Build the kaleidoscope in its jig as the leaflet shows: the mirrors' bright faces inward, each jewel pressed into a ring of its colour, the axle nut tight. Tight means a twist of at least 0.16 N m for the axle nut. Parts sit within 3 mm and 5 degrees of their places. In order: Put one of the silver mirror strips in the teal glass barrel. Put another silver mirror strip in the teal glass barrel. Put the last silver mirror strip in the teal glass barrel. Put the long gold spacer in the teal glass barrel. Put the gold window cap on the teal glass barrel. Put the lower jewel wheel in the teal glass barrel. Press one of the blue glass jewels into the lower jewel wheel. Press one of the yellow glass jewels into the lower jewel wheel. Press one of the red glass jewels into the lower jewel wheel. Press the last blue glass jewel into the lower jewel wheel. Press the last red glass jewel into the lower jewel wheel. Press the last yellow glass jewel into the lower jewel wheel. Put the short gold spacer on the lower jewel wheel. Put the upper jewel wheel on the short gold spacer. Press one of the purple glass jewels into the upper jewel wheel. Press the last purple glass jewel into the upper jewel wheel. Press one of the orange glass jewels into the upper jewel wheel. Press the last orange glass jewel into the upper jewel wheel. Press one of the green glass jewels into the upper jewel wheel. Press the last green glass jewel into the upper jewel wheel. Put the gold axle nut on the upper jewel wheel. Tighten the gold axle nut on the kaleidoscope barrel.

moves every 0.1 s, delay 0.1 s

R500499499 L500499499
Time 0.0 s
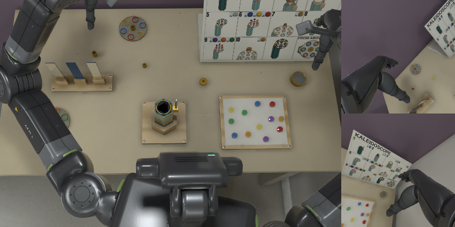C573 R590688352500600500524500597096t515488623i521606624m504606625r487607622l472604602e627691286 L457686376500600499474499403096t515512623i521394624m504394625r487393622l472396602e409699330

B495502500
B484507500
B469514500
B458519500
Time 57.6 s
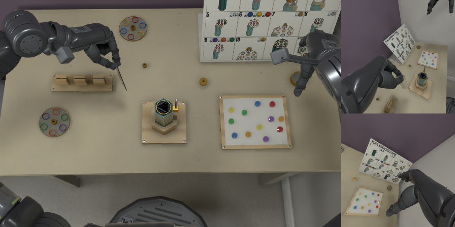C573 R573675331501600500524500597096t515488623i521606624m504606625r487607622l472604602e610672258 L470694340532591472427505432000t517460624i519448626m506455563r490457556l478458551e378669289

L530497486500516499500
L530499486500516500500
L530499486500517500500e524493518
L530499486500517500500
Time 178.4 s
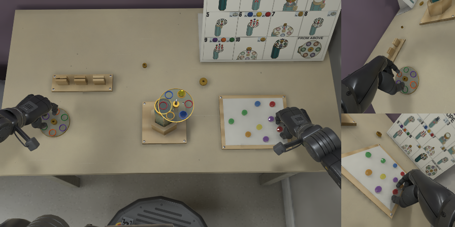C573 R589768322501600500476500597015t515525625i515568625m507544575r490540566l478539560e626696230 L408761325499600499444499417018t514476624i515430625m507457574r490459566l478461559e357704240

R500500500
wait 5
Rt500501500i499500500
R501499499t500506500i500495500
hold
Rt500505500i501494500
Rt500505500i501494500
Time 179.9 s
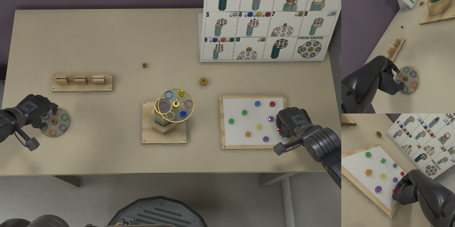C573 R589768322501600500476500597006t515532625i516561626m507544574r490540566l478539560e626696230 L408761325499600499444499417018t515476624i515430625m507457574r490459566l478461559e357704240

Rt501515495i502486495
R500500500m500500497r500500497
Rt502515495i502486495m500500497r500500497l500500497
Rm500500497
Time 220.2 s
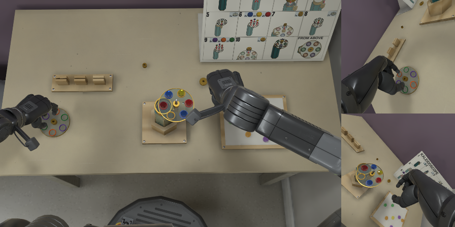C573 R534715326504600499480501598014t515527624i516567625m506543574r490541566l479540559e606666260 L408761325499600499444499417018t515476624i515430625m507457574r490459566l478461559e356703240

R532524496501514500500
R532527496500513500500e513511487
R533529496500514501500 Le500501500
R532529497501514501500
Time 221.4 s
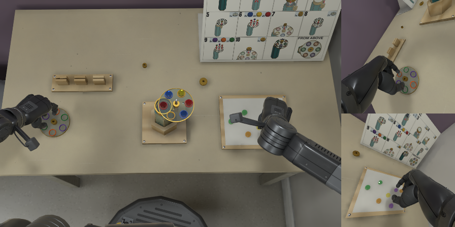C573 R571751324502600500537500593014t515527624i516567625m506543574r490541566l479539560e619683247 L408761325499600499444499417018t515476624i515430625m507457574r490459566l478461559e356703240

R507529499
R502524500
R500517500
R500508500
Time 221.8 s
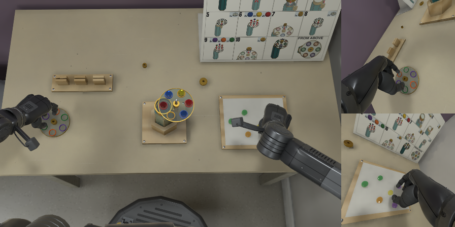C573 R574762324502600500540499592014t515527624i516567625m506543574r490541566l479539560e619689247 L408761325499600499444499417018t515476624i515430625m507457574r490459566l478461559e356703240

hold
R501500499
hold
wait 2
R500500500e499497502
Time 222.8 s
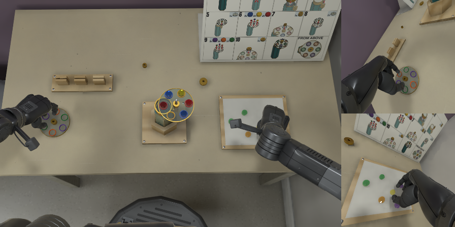C573 R574765324502600500540499592014t515527624i516567625m506543574r490540566l479539560e619690248 L408761325499600499444499417018t514476624i515430625m507457574r490459566l478461559e356703240

R500505501
R500504500
R500503499
R500502500
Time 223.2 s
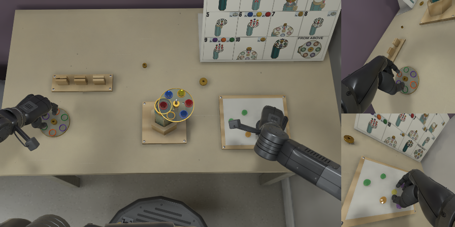C573 R573767324502600500540499592014t515527624i516567625m506543574r490540566l479539560e618691249 L408761325499600499444499417018t515476624i515430625m507457574r490459566l478461559e356703240

R501501500
R501501500
R501501499
hold
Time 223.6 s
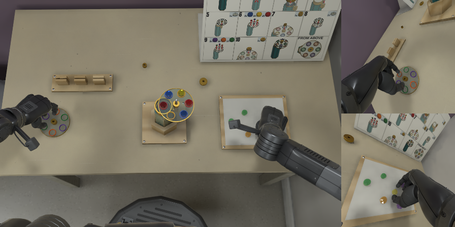C573 R574768324502600500540499592014t515527624i516567625m506543574r490541566l479539560e618692249 L408761325499600499444499417018t515476624i515430625m507457574r490459566l478461559e356703240

R501501499
hold
R501501500
R500501500
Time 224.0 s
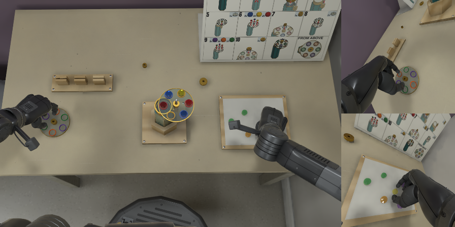C573 R574768324502600500540499592014t515526624i516567625m506543574r490541566l479539560e618692249 L408761325499600499444499417018t515476624i515430625m507457574r490459566l478461559e356703240

R501499500i499500500
hold
R501500500
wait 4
R500499499t500504500i500496500
hold
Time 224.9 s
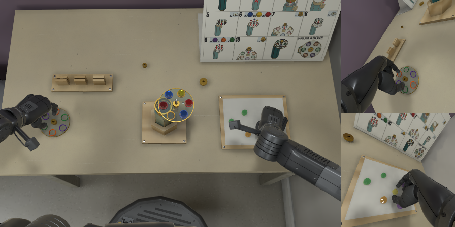C573 R574768324502600500540499592014t515527624i515567625m507543574r490541566l479539560e618692249 L408761325499600499444499417018t514476624i515430625m507457574r490459566l478461559e356703240

Rt500504500i500495500
Rt500504500i500495500
Ri500495500
Rt500504500i501495500
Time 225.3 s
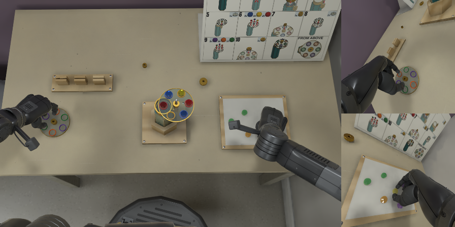C573 R574768324502600500540499592006t515531624i515562626m506543574r490540566l479539560e618692249 L408761325499600499444499417018t514476624i515430625m507457574r490459566l478461559e356703240

Ri501496499
Rt501508498i502491497m500500498r500500497l500500498
Rt501513495i502486494m500500497
Rt502514495i502487495m500500497r500500497l501500497
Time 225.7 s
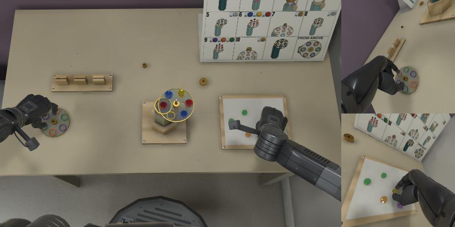C573 R574768324502600500540499592005t515532624i516560625m507543572r490540564l479539558e618692249 L408761325499600499444499417018t514476624i515430625m507457574r490459566l478461559e356703240

Rt502516495i502486495m500500497r500500497l501501497
Ri502487496m500500497r500500497
R500499500m500500497r500500497l500500498
R500495500m500500497r500500497l500500498
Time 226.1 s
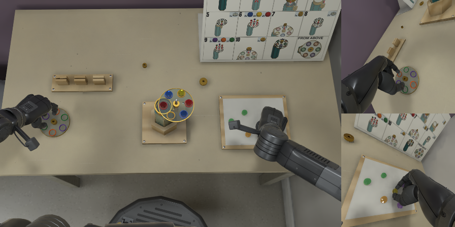C573 R574768324502600500540499592004t515533624i516560625m507544569r490540561l479540555e618692249 L408761325499600499444499417018t514476624i515430625m507457574r490459566l478461559e356703240

R500490500
R501485500t501514496i502485495m500500497r500501497l500501498
R500481500500501500500
R495475499500503500500m500500497r500501498l500501498
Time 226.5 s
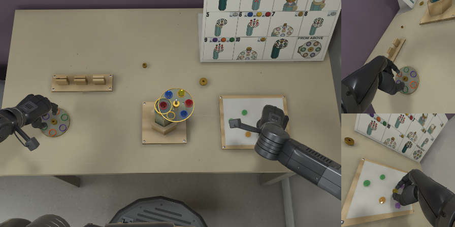C573 R573763324502600501540499592004t515532624i516559625m507544566r490541558l479540553e619690248 L408761325499600499444499417018t514476624i515430625m507457574r490459566l478461559e356703240

R490470498500505500500
R487468498501507500500
R485467499501508500500i502487495m500501498r500501499l500501499
R483469499501508500500
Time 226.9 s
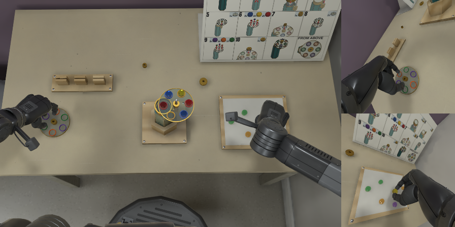C573 R569752323502600502547498588004t515532624i516559625m507544564r490541557l478541552e617686250 L408761325499600499444499417018t514476624i515430625m507457574r490459566l478461559e356703240

R481470499500507500500e487481516
R479472498500507500500
R477472498501507500500t502516495i502487496r499501499
R476476497501507500500
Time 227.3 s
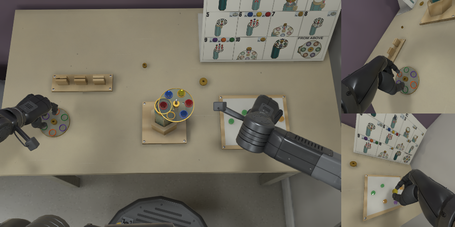C573 R561739323502600502556497583005t515532625i516559625m507545562r490542556l478542551e612678256 L408761326499600499444499417018t515476624i515430625m507457574r490459566l478461559e356703240

R475475498501508500500
R474475499500508500500
R474476499500507500500
R474477498501507500500
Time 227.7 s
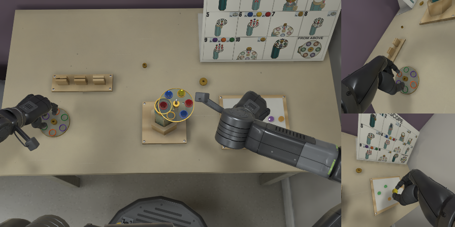C573 R548728322502600503566496575004t515533624i516559626m507545562r490543556l478542551e602671266 L408761326499600499444499417018t515476624i515430625m507457574r490459566l478461559e356703240

R474476498501507500500e473480516
R474476498501507500500e470471512
R474477498500507500500e466464508
R472478498501507500500e464465506
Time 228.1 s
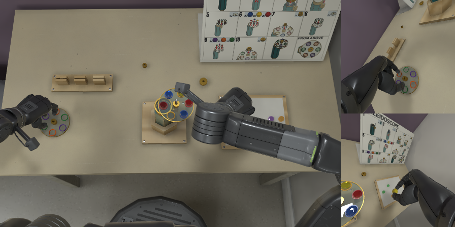C573 R537718321503600505573495568004t515533624i516559626m507545562r490543556l478542551e590659271 L408760326499600499444499417018t515476624i515430625m507457574r490459566l478461559e356703240

R472483497501507500500e463470506
R470488497501506500500e462475506
R470491498501506500500
R468497498500505500500
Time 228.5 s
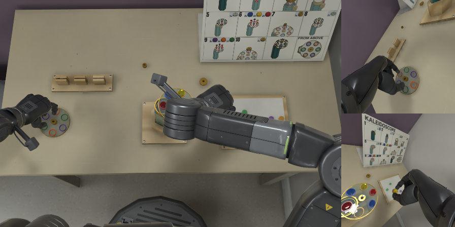C573 R526713320504600506579494561004t515533624i516559626m507545562r490543556l478542551e578650272 L408761325499600499444499417018t515476624i515430625m507457574r490459566l478461559e356703240

R467498499500505500500
R466501498500504500500e462495509
R466503498501504500500
R471507498501504500500e469507511
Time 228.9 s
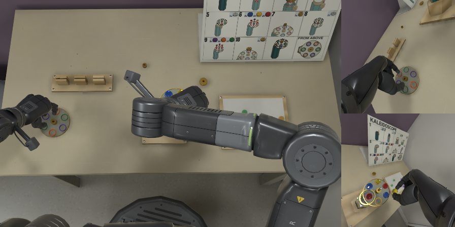C573 R510713319505600506583493555004t515533624i516559626m507545562r490543556l478542551e559648277 L408761326499600499444499417018t514476624i515430625m507457574r490459566l478461559e356703240

R478512499501503501500e479518515
R488518499500502501500e490525517
R496519499e497525515
R500518499
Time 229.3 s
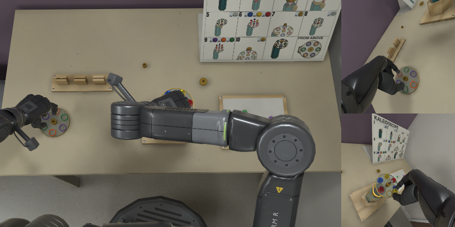C573 R504719319505600506585493552004t515533624i516559626m507545562r490543556l478542551e554654282 L408760326499600499444499417018t515476624i515430625m507457574r490459566l478461559e356703240

R501514499
hold
hold
hold
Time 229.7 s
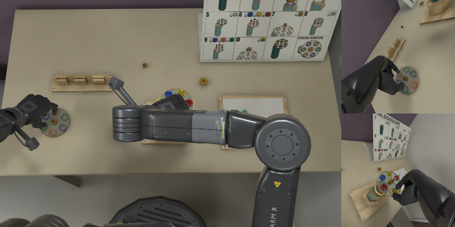C573 R504724319504600506585493552004t515533624i516559626m507545562r490543556l478542551e554659284 L408761325499600499444499417018t515476624i515430625m507457574r490459566l478461559e356703240

hold
R501500500t501514495
R501501500t501513496i502488496
R501502501t501512496i502489496
R501502502
R501502502
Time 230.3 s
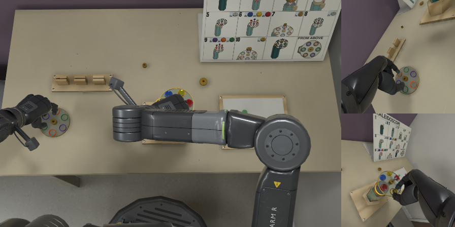C573 R504724319504600506585493552004t515533624i516559626m507545562r490543556l478542551e554659285 L408761325499600499444499417018t514476624i515430625m507457574r490459566l478461559e356703240

Rt501512497i502490497e499506503
R501501499t501511497e501509504 Le500502499
R501501499i501490497e501510504
hold
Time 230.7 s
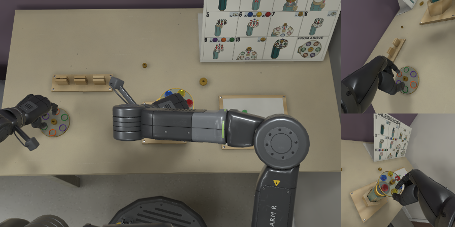C573 R504725320504600506585493552005t515533624i516560626m507545562r490543556l478542551e555662286 L408761325499600499444499417018t515476624i515430625m507457574r490459566l478461559e356703240

R501501500e499506502
Le500499500
R501501499
R501499499
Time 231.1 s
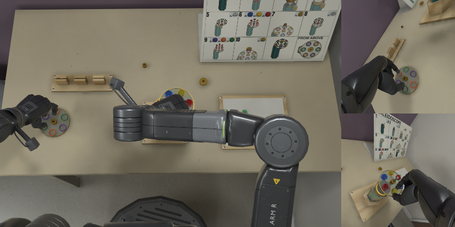C573 R504726320504600506585493552005t515533624i516560626m507545562r490543556l478542551e555664286 L408761325499600499444499417018t515476624i515430625m507457574r490459566l478461559e357704240

R501503499
Ri502490497
R501501500
hold
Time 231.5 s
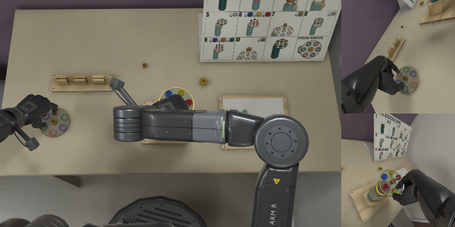C573 R504726320504600506585493552005t515533624i516560626m507545562r490543556l478542551e555664286 L408761325499600499444499417018t514476624i515430625m507457574r490459566l478461559e356703240

R501501499
R500501499
hold
R501501500
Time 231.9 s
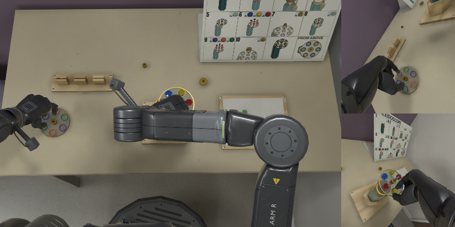C573 R504727319504600506585493552005t515533624i516560626m507545562r490543556l478542551e555664286 L408761325499600499444499417018t514476624i515430625m507457574r490459566l478461559e356703240

R501502500
R501499499
hold
hold
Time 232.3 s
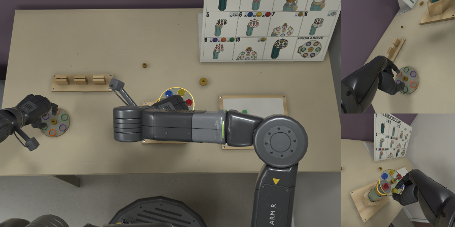C573 R504727319504600506585493552005t515533624i516560626m507545562r490543556l478542551e555664286 L408761325499600499444499417018t514476624i515430625m507457574r490459566l478461559e356703240

R501500500
hold
hold
R501499500t501509497i501491497 L505494502t501499500
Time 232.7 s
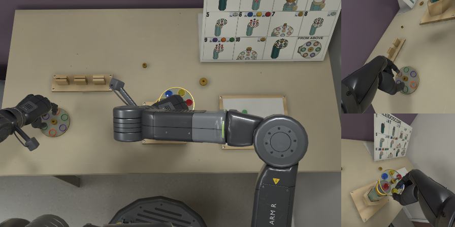C573 R504727319504600506585493552005t515533624i516560626m507545562r490543556l478542551e555664286 L408761325499600499444499417018t515476624i515430625m507457574r490459566l478461559e356703240

R501498500t500504499i500496499 L510489505500501500500
Rt500499500i500501500 L516482509t501494499i501505499m500500499r500500499l501500499
R501496499t500499500i500501500 L519479511500502500500t500498500i500501500m500499500r500501500l501500500
R501489499t500498500i500502500 L521477513t500498500i500501500
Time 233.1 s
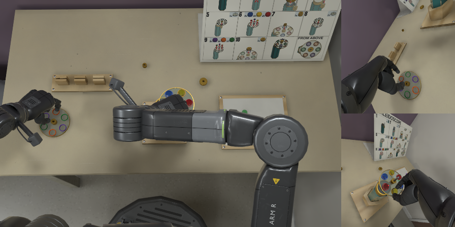C573 R504726320504600506585493552007t515532624i516562626m507545562r490543556l478542551e555664286 L414754329499600500442499418013t516472624i516433625m507457574r490460566l479461559e357701246

R502481500t500498500i500502500 L522479514500501500500t500493499i500506499m500500499r500500499l500499499
R504472500t500495500i500505500m500500502r500499502l500499501 L524482515500502500500t499500500i500502500m499500500r500499500l500500501
R509469500t500496500m500500504r500499504l500498504 L524487515500503500500t500495499i500504499r500500499l500499500
R520477499499499500500i499503500m500499509r500498507l501497504e516479487 L525492516500503500500t500504501i500498501m500500501r500500501l500500501
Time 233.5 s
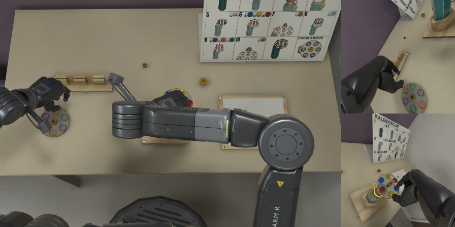C573 R505718320504600506585493552011t515528624i516565626m507545563r490542557l478541551e556660285 L422748335499600499441499420009t515470624i516435624m506457573r490460566l479461559e358697255

R532489497498498501500m500498508l501499505e524475481 L527496517500503500500t500498500i500502500
R540496496497498501500m499499507r500500503e530474477 L528499518500503500500t501493498i501507498m500500497r500500498l500500498
R543500496497498501500r500500502l500500503e531478476 L528500518501503500500t500502500i500499500m500500501r500500501l500501500
R542502495498498501500r500499503 L528500518501503500500i499497501m500500501r500500501l500500501
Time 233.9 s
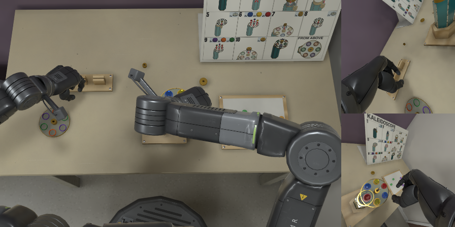C573 R518714319503600503584496554013t515527624i515567626m506543572r490541563l479540557e566651278 L432747343499600499437498422004t516466623i516439624m506457572r490460565l479461559e362691269

R542505494498498501500m500501501l500500502 L528501518500503500500r500500501l500500501
R540509495498498501500r500500502e535506485 L528500518500502500500e520487530
R539514496l501500501 L528500518500502500500
R537520496499499500500 L528499518501503500500
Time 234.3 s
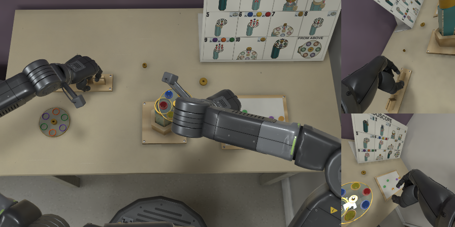C573 R535717318502600500582499557014t515527624i515567626m506544574r490540566l478539559e581649270 L444748351498600499434498425012t515472624i515434625m506457574r490460566l478461560e369686282

R535523495 L529499517501503500500
R533525495 L528499517501503500500
R533525495 L527500518500503500500
R534526495500499500500 L527500518500503500500
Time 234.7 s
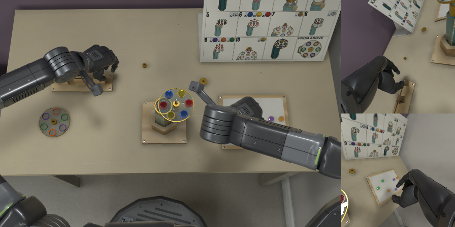C573 R549727317502600500582499558014t515527624i515567626m506544574r490540566l479539559e593655266 L455748359498600499431498428012t515472624i515434625m506457574r490460566l478461559e379683294

R535527495 L528500518501503500500
R534526495 L527501517501503500500e527497520
R534526495501499500500 L527501518501503500500
R534526495 L527500518500503499500
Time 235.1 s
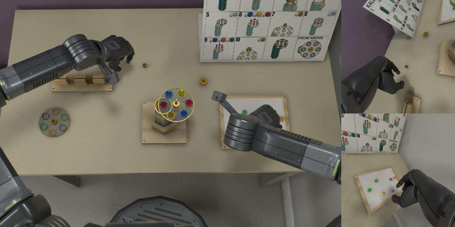C573 R563738315502600499581499559014t515527624i515567626m506544574r490540566l479539559e603662260 L466749367498600499428498431012t515472624i515434625m506457574r490460566l478461559e389682303

R533527495 L527501517500503499500
R529528495 L523505515501503500500
R524530496500499500500 L519511512501502500500
R514530497 L512518508
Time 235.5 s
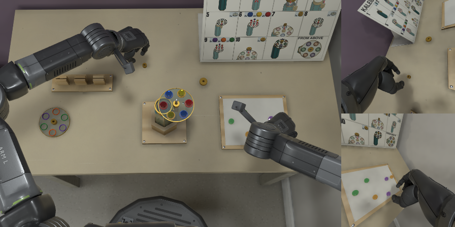C573 R577752314501600500580499560014t515527624i515567626m506544574r490540566l479539559e613672253 L478752375498600499425498434012t515472624i515434625m506457574r490460566l478461559e403684311

R506528498e504523503 L506523505
R500522499e503524504 L502524502e508510504
R499516499 L500523500
R500505500 L500513500
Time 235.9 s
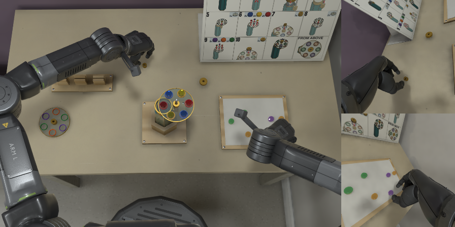C573 R579762314501600499580499560014t515527624i515567626m506544574r490540566l479539559e614679253 L479760377498600499424498434012t515472624i515434625m506457574r490460566l478461559e405689313

L498516497
L500506499
hold
hold
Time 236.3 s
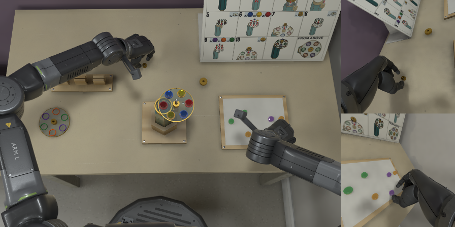C573 R579763314501600500580499560014t515527624i515567626m506544574r490540566l479539559e614681254 L479765377498600499425498434012t515472624i515434625m506457574r490460566l478461559e407691314

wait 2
L499498499
R499499499 L498498499
R498499499
hold
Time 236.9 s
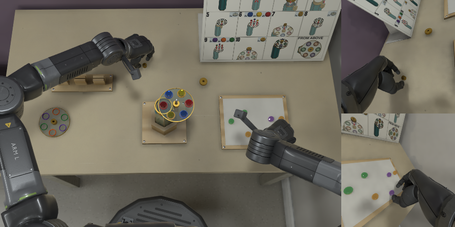C573 R579763314501600500580499560014t515527624i515567626m506544574r490540566l479539559e614681254 L479765377498600500425499434012t515472624i515434625m506457574r490460566l478461559e406691314

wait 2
L500500499
L501501499
L502502498
L502503498
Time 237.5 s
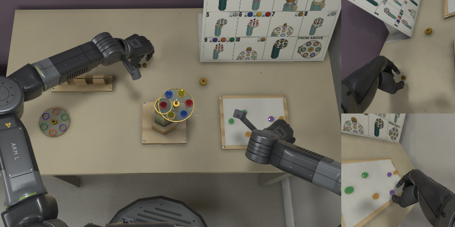C573 R579763314501600500580499560014t515527624i515567626m506544574r490540566l479539559e614681254 L479766377498600500425499434012t515472624i515434625m506457574r490460566l478461559e406691314

L501504499
L500503499
L500503499
L500503499
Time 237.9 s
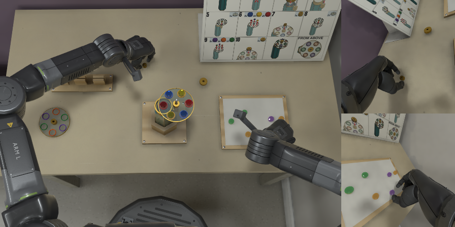C573 R579763314501600500580499560014t515527624i515567626m506544574r490540566l479539559e614681254 L480767377498600500424499434012t515472624i515434625m506457574r490460566l478461559e407692314

L500503499
hold
L500500499
L500500499
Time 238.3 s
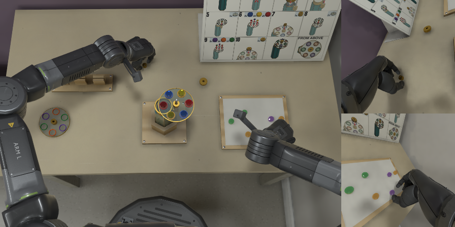C573 R579763314501600500580499560014t515527624i515567626m506544574r490540566l479539559e614681254 L480769377498600500425499434012t515472624i515434625m506457574r490460566l478461559e407693314

L500501499
hold
L499500499
L499500499
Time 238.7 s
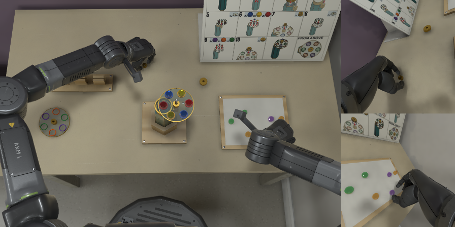C573 R579763314501600500580499560014t515527624i515567626m506544574r490540566l479539559e614681254 L480770377498600500425498434012t515472624i515434625m506457574r490460566l478461559e407693314

hold
L500500499
L500501499
L500499499
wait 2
Li500499500
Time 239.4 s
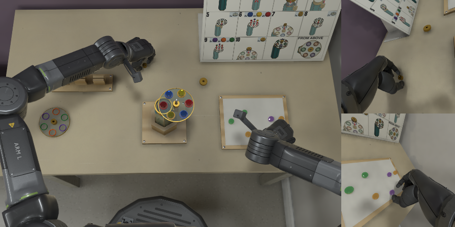C573 R579763314501600500580499560014t515527624i515567626m506544574r490540566l479539559e614681254 L480770377498600500425499434012t515472624i515434625m506457574r490460566l478461559e407693314

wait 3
Lt500496500i500504500
hold
Li500504500
Lt500497500i501505500
Lt500497500
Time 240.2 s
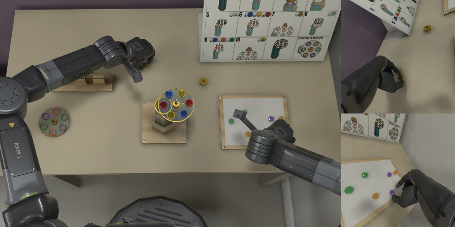C573 R579763314501600500580499560014t515527624i515567626m506544574r490540566l479539559e614681254 L480770377498600500425499434007t515469624i515437625m506457574r490460566l478461559e407693314

Li501505500
Lt500497500i500505500
L500499499t500498500i500503499
Lt501493498i501507497m500500498r500500498l501500498
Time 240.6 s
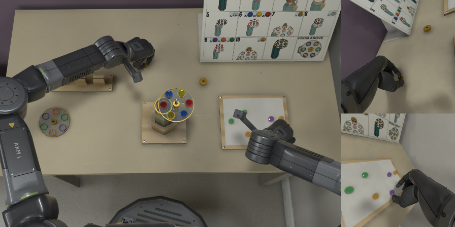C573 R579763314501600500580499560014t515527624i515567626m506544574r490540566l479539559e614681254 L480770377499600500425499434004t515467624i516440626m506457574r490460566l478461559e407693314

Lt501488496i502511495m500500497r500500497
Li502511496l501500497
Lt501488496i502511496m500500497r500500497
Lm500500497r500500497l501500497
